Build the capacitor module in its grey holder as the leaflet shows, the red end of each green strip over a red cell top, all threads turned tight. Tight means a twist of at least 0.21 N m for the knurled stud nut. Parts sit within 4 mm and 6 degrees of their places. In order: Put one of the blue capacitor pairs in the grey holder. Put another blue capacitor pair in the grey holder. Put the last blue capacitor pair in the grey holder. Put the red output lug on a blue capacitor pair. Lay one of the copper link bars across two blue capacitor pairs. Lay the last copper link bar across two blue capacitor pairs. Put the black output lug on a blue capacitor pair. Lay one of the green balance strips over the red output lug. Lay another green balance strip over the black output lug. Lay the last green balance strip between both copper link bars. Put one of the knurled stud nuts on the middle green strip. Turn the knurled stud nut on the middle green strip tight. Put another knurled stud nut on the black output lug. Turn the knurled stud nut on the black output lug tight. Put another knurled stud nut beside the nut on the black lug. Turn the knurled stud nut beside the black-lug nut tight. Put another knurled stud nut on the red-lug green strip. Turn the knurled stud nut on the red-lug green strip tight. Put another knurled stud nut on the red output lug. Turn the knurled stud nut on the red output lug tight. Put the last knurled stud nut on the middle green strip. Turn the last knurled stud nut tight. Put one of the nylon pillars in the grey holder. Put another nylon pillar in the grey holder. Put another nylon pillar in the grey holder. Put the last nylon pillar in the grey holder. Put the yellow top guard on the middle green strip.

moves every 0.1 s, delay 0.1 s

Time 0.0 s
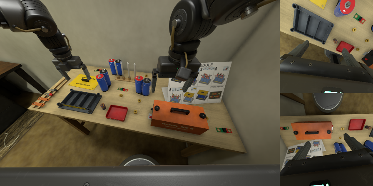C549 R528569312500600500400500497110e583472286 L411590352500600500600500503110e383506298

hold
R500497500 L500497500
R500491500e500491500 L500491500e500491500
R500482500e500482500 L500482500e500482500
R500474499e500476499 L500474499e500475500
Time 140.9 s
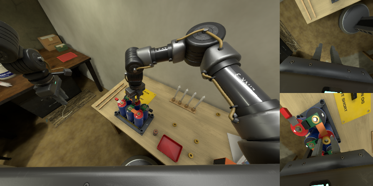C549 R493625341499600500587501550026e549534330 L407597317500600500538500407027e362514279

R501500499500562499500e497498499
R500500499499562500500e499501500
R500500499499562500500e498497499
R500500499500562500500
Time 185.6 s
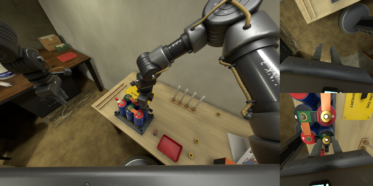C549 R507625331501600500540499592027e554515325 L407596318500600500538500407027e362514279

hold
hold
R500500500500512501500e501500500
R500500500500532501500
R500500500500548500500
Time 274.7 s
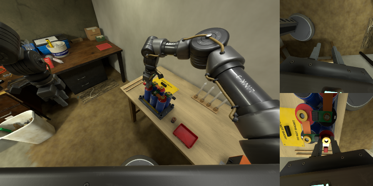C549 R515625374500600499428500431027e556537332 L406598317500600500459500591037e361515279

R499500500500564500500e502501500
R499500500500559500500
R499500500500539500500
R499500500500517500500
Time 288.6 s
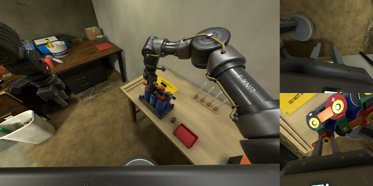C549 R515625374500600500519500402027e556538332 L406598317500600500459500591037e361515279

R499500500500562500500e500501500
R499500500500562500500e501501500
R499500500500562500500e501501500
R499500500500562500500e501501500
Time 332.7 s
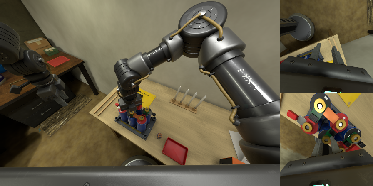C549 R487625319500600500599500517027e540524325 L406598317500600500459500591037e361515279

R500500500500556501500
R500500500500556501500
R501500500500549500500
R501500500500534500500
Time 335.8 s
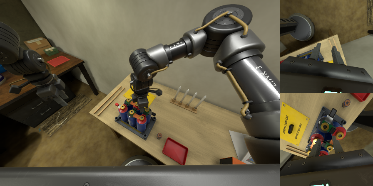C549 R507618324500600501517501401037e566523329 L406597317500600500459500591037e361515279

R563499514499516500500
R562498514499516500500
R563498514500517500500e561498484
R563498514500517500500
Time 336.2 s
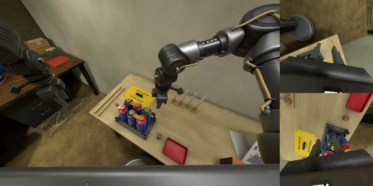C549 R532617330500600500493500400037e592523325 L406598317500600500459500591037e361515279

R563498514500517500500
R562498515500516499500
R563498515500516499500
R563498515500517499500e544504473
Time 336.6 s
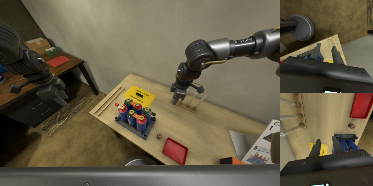C549 R557616337500600500470500404037e613525316 L406597317500600500459500591037e361515279

R563498514500517500500e540502471
R562498514500517500500
R562498514500517500500
R561501514500516499500
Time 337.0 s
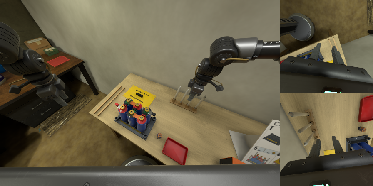C549 R583615343499600500449499414037e629526305 L406597317500600500459500591037e361515279

R560505514500516499500
R550508512500513499500e515506486
R536508509501510500500
R521506505
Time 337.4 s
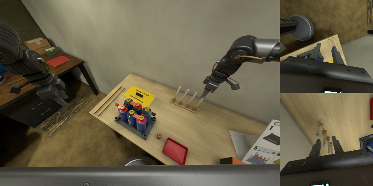C549 R605618348499600500432499426037e636530299 L406597317500600500459500591037e361515279

R508504502500502499500
R501501501
hold
R500500500
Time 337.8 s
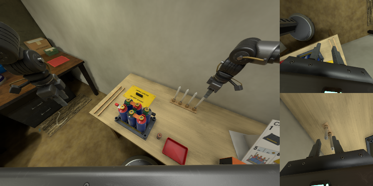C549 R608619350500600500430500429037e636531299 L406597317500600500459500591037e361515279

hold
hold
hold
hold
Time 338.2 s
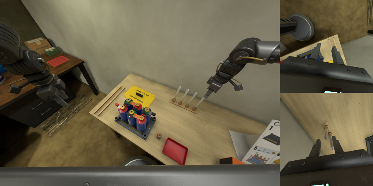C549 R608619350500600500430500428037e636531299 L406597317500600500459500591037e361515279

R499512501500500500490
R500524502
R501532501
R500529501
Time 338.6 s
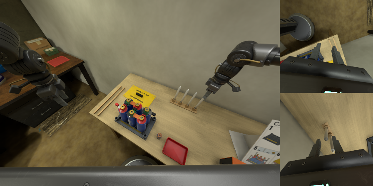C549 R608625350500600500430500428030e636535301 L406597317500600500459500591037e361515279

R500522500
R500513500
hold
R499501499
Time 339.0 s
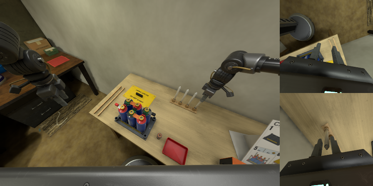C549 R608633350500600500430500428027e636538302 L406597317500600500459500591037e361515279

hold
R500500500
hold
R500500500500501500473
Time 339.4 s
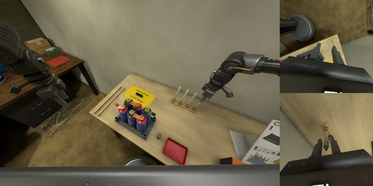C549 R608633350500600500430500428027e636538302 L406597317500600500459500591037e361515279

hold
hold
hold
hold
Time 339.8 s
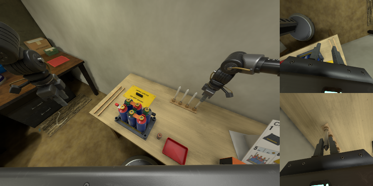C549 R608633350500600500429500429013e636539302 L406597317500600500459500591037e361515279

hold
R500492500
R500478500
R489469494501492500500e500479494
R470470484500480500500
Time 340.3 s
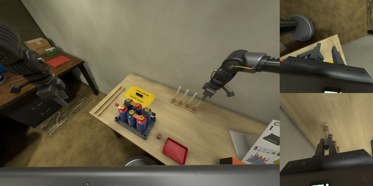C549 R608628350500600500430500429013e636534300 L406597317500600500459500591037e361515278

R451479475500469500500
R442489471500464500500
R439496469499461500500
R439499469499461501500e474490522
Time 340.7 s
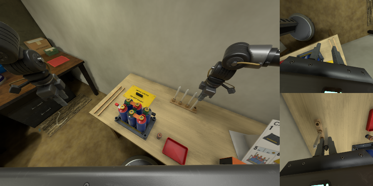C549 R589621340500600501466501406013e632529304 L406597317500600500459500591037e362514279

R438499468499460501500
R438499467500460500500
R437498467500460500500
R437498468499460500500
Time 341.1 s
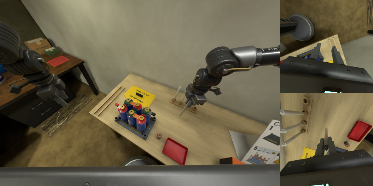C549 R565620327500600501520501402013e616525315 L406597317500600500459500591037e361515279

R438499469499461501500e440490529
R438499469499460501500
R439499469500461500500
R439499468500461500500
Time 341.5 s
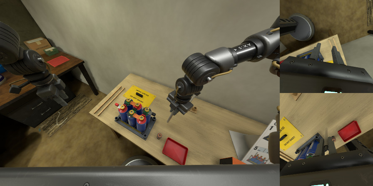C549 R541619314500600500569500427013e589521325 L406597317500600500459500591037e361514279

R439500468500461500500
R440501469500462501500
R448503474500467501500e434501501
R461506480500475501500
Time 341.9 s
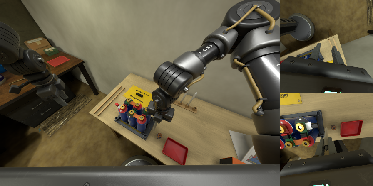C549 R517620300500600501596500473013e560521328 L406597317500600500459500591037e362514279

R477506488500485500500
R491504495500494500500
R499502499
hold
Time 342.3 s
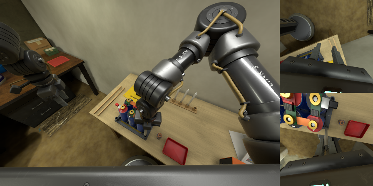C549 R508622296500600501600500492013e551523328 L406598317500600500459500591037e362515279

hold
hold
hold
R500500500499499500500
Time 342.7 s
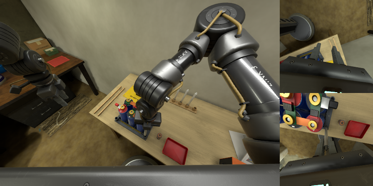C549 R508622296500600501600500491013e551523328 L406598317500600500459500591037e361515279

R500501499499499499500
R500503499499499499500
R500505500
R500506500
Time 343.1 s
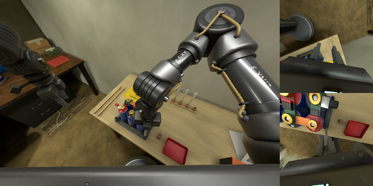C549 R508623296501600500600499493013e550524328 L406598317500600500459500591037e361515279

R500506500
R500505499
R500505499
R500505500
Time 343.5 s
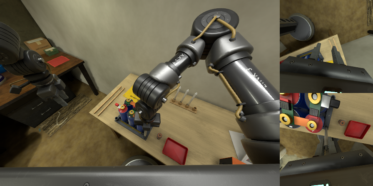C549 R508625296501600499600499493013e550527328 L406598317500600500459500591037e361515279

R500506500
R500506500
R501506500
R501505500
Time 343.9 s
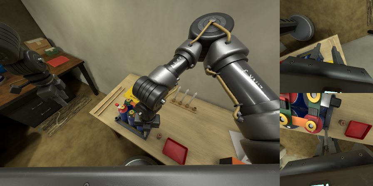C549 R508628296501600500600499493013e549529329 L406598317500600500459500591037e361515279

R500505500
R500505500
R500506500
R500506500
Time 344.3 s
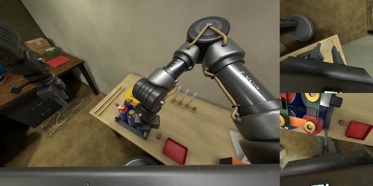C549 R508630296501600500600499493013e549531330 L406598317500600500459500591037e361515279

R500505500
R500505500
R500505500
hold
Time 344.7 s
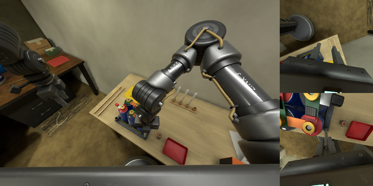C549 R508632296501600499600499493013e548533330 L406598317500600500459500591037e361515279

hold
R501501500500500500511
hold
hold
hold
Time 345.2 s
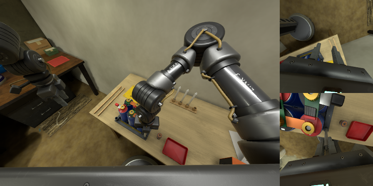C549 R508633296501600499600499493023e548534330 L406598317500600500459500591037e361515279

R500498500
R500485499
R502471501500501500500
R511460507500506500500
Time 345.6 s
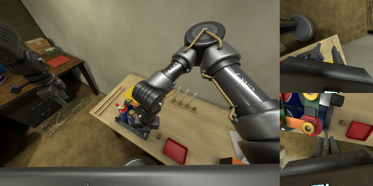C549 R508629296501600499600499493024e550529329 L406598317500600500459500591037e361515279

R523459515500513500500e541461492
R538472525500521500500e557472493
R550487533500528500500
R556498536500531500500
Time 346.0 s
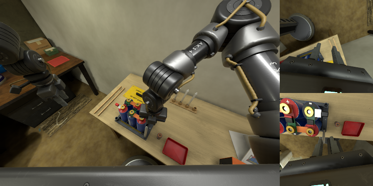C549 R519616303501600500596499472024e571518327 L406598317500600500459500591037e362515279

R557500538500532500500
R557501538500532500500
R557501537500532500500
R556501536501531500500e556506478
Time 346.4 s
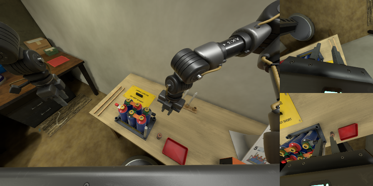C549 R541616319500600499574500433024e600521322 L406597317500600500459500591037e361515278

R556501537501531499500
R556500538500531499500
R556501537500532499500
R556501538501532500500
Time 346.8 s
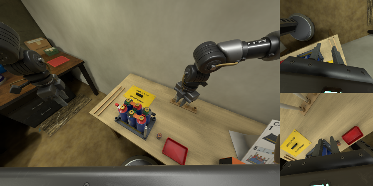C549 R563616334500600499539499408024e618524313 L406598317500600500459500591037e361515279

R555501537501531500500e523507484
R556502537501531499500e517506488
R553504535500530499500e511507493
R543506528500524499500
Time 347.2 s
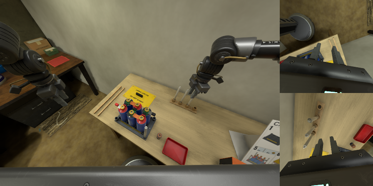C549 R586617349499600500496500400024e626527308 L406597317500600500459500591037e361515279

R529508521501517499500
R515506512501509499500
hold
R500500501
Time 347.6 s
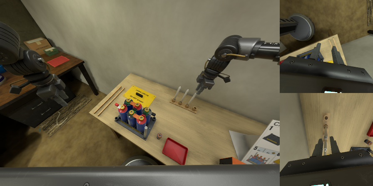C549 R596619357500600500475500403024e627530308 L406598317500600500459500591037e361515279

R499500500
hold
hold
R499512500500500500503
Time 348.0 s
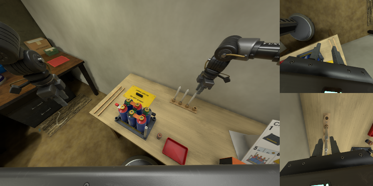C549 R596619357500600500475500403024e627530308 L406598317500600500459500591037e361515279

R498524500
R498531500
R499529501
R500522500
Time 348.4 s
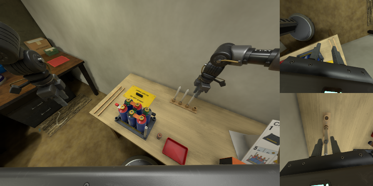C549 R596630357500600500475500403027e626536310 L406598317500600500459500591037e361515279

R500514500
R500506500
hold
hold
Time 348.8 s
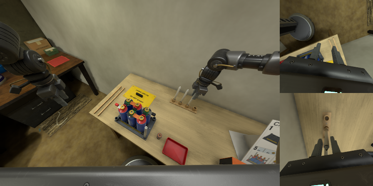C549 R596634357500600500475500403027e626538311 L406598317500600500459500591037e361515279

hold
R500500500500500500473
hold
hold
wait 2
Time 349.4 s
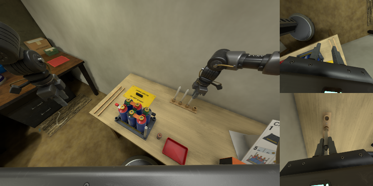C549 R596634357500600500475500403013e626538311 L406598317500600500459500591037e361515279

hold
R500492500
R500479500e501486496
R492466496500497500500e499477495
R479459490500491500500e496473496
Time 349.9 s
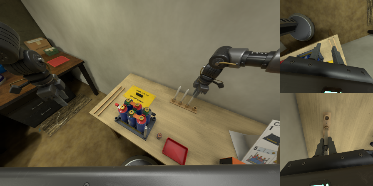C549 R595627357500600500476500403013e626534310 L406597317500600500459500591037e361515278

R462465484500484500500e490476501
R450480480500479500500e484483508
R444494477499477500500
R441500477499475500500
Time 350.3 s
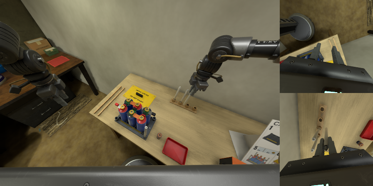C549 R577617349500600501502501400013e621526312 L406597317500600500459500591037e361515279

R440504476499475500500
R441505476500475501500e464497521
R440505475500475501500e460496521
R441504475500475501500e454498521
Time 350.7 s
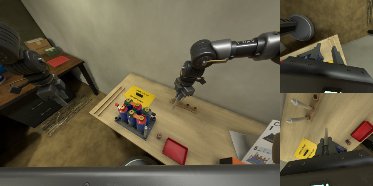C549 R553619339500600500537500407013e606525320 L406597317500600500459500591037e361515279

R442504476500476500500e452499520
R443504476500476500500e448499518
R450505479500479500500e453502515
R462505484499484501500e463503510
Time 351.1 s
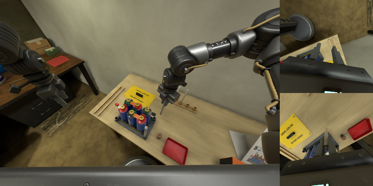C549 R531621329501600501565500424013e586525327 L406597317500600500459500591037e362515279

R478505491499490501500
R492503496
R499502499
hold
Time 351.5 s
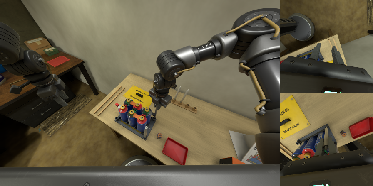C549 R525622326500600500571500430013e580526329 L406598317500600500459500591037e361515279

hold
hold
R500500500
R501501500
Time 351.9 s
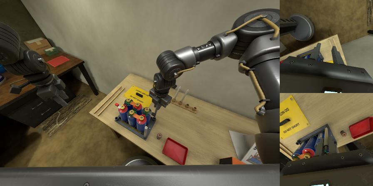C549 R525623326500600500571500430013e580526329 L406598317500600500459500591037e362515279

hold
R501503499
R500505499
R500506500
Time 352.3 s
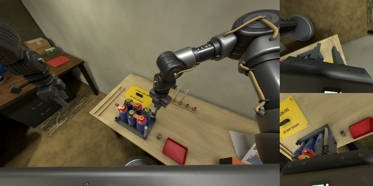C549 R526624326500600500571500430013e580527329 L406598317500600500459500591037e361515279

R500505501
R500505500
R500505500
R501505500
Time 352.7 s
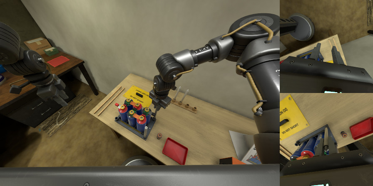C549 R526626326500600500571500430013e580529330 L406598317500600500459500591037e361515279

R500505500
R501506500
R500506500
R501506500
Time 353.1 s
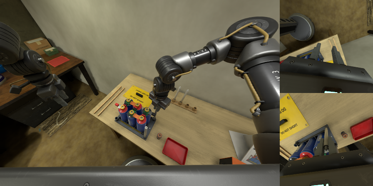C549 R526628326500600499571500430013e580531330 L406598317500600500459500591037e361515279

R501505500501500499500
R501505500
R500505500
R500506500
